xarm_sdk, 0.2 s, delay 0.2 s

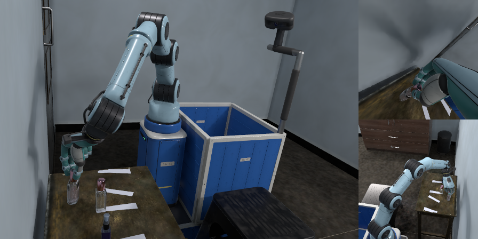R 719 522 107, 4 -2 -100, 44 -90 4, 11, tips 18 42 147, 28 70 148, 7 71 149, -12 51 67, -26 50 61. Camera 742 1327 590, -38 -86 -34, -92 36 12
arm.set_servo_cartesian([718.9, 521.9, 107.0, 177.8, -1.5, 25.9])
arm.set_gripper_position(81)
arm.move_thumb(17.5, 41.7, 147.0)
arm.move_index(28.2, 70.0, 148.5)
arm.move_middle(6.7, 70.9, 148.6)
arm.move_ring(-11.9, 51.0, 66.6)
arm.move_little(-26.2, 49.6, 60.8)

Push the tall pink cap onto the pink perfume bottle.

arm.set_servo_cartesian([719.0, 522.2, 102.1, 177.9, -1.5, 25.9])
arm.set_gripper_position(3)
arm.move_thumb(19.6, 63.4, 139.1)
arm.move_index(25.5, 57.9, 144.1)
arm.move_middle(6.8, 60.7, 144.3)
arm.move_ring(-12.0, 51.1, 66.1)
arm.move_little(-25.3, 48.7, 60.6)
